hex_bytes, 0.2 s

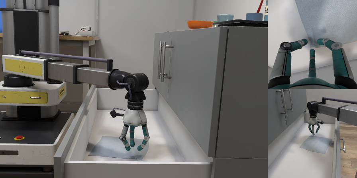R 15 408 986, 0 100 0, 78 1 63, 32, tips 0 -24 147, 21 12 147, -21 12 147. Camera 765, 1 19 98, 100 -4 0

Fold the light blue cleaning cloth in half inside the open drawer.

7BF7EA801800800800C5F800800800800800800800800800
